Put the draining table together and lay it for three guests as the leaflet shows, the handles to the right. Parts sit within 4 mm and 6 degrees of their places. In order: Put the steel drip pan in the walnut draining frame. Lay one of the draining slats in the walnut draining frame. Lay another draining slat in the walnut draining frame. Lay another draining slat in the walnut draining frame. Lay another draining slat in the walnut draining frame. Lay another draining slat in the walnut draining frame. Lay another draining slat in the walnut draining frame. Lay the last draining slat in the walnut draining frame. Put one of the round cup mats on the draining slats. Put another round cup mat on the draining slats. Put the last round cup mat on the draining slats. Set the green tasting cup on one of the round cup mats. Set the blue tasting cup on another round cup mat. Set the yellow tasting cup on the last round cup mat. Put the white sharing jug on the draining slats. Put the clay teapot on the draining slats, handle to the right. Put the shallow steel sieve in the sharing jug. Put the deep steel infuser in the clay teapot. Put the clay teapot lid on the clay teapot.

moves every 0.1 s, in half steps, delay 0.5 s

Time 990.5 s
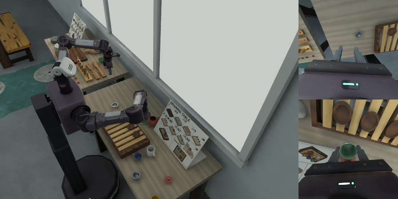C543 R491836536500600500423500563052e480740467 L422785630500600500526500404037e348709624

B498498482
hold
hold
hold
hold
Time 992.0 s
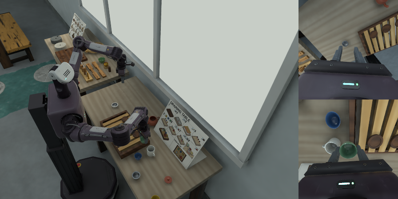C543 R492836498500600500441500580052e465740434 L448785606500600500502500400037e375709618

R434498596500520500500e497492594
R431500596500522500500e490494598
R432500595501522499500e487508593
R433500593503520500500e481514590
R440502586501518501500e471500590
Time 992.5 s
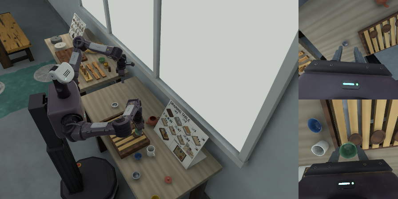C543 R482832513500600500450500587052e466737448 L448785606500600500502500400037e375709618

R449504572500516500500e469500580
R461504553501512499500e476506557
R472506534503508500500
R485506516
R493504505500502500500
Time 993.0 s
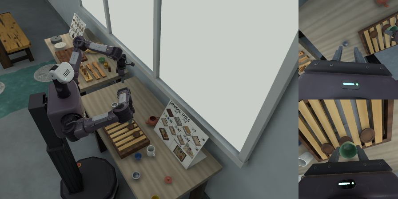C543 R461832543500600500471500596052e463737474 L448785606500600500502500400037e375709618

R497502500
hold
hold
hold
hold
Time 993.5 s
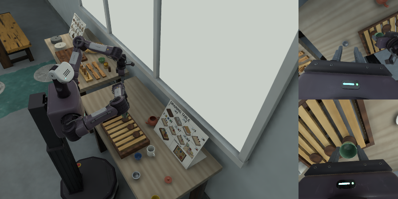C543 R452834557500600500480500598052e458738487 L448785606500600500502500400037e375709618

hold
R499498499
R499504499
R499514499
R500520497
R500520497
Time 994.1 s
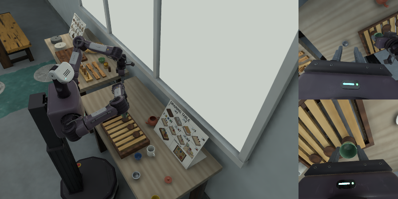C543 R452834557500600500481500598052e457738488 L448785606500600500502500400037e375709618

R499516499
R499510499
R500506497
hold
hold
hold
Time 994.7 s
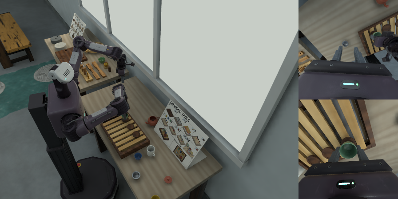C543 R452838557500600500481500598052e457741489 L448785606500600500502500400037e375709618

hold
hold
R497498497
hold
hold
R498498496
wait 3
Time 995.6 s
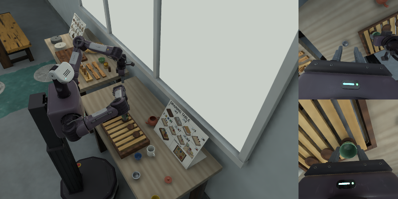C543 R452840557500600500481500598052e457742489 L448785606500600500502500400037e375709618

R499502499
R499506499500500500516
hold
R498500496
hold
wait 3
